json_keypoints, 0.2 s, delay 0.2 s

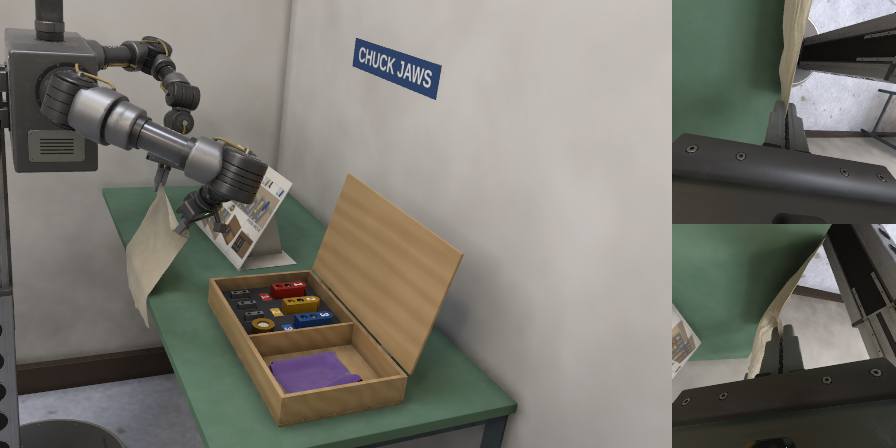R 353 -95 177, -34 53 -78, -84 -54 0, 2. L 351 194 189, -32 -22 -92, -95 1 33, 2. Base. Camera -77 -1770 880, 44 83 -35, 90 -43 12
{"right": {"points": [393.3, -158.8, 269.9, 361.8, -89.4, 176.5, 343.5, -101.2, 176.5]}, "left": {"points": [389.1, 220.6, 299.7, 340.3, 194.5, 192.6, 360.9, 194.3, 185.5]}, "base": [0.0, 0.0, 0.000]}

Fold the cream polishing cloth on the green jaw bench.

{"right": {"points": [425.1, -159.3, 254.0, 398.9, -90.8, 158.5, 381.3, -100.8, 158.3]}, "left": {"points": [423.5, 221.2, 282.4, 383.7, 194.8, 171.9, 403.3, 194.7, 166.7]}}
